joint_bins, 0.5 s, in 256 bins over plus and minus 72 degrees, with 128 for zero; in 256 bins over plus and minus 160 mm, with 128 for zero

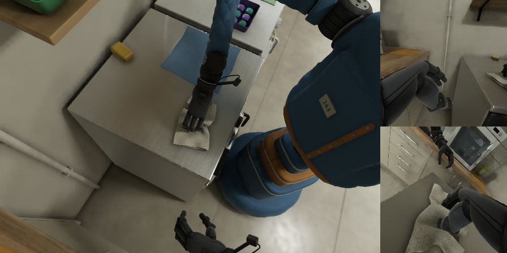R joints 102 56 -120 115 66 -28 23, 487 -187 871, 3 3 -100, 66 75 5, 30, tips 18 33 122, 26 76 125, 6 83 124, -16 88 121. L joints 99 33 -138 78 -119 -25 -97, 614 115 874, -7 -72 -69, -93 31 -22, 42, tips 17 -17 123, 26 -76 125, 6 -76 124, -15 -76 121. Torso joints 338. Camera 694 107 1618, -21 -34 -92, -94 32 9

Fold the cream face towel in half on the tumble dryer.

128 128 128 128 127 127 128 193 127 98 130 129 143 129 128 136 129 128 132 128 128 128 128 128 128 128 128 112 128 128 128 128 128 128 128 128 128 128 128 128 128
